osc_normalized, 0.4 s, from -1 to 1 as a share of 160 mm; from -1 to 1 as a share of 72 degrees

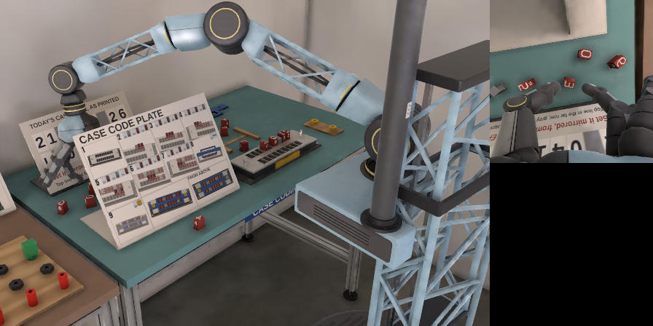R 714 526 69, -21 3 -98, 12 99 0, 40, tips 0 -33 176, 30 125 157, 0 30 178, -30 122 159. Base. Camera -608 1047 830, 67 -56 -48, -64 -77 0

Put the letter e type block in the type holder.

[-0.001, -0.008, -0.033, 0.000, 0.000, 0.000, 0.47, 0.000, 0.000, 0.000, 0.000, 0.000, 0.000, 0.000, 0.000, 0.000, 0.000, 0.000, 0.000, 0.000, 0.000, 0.000]
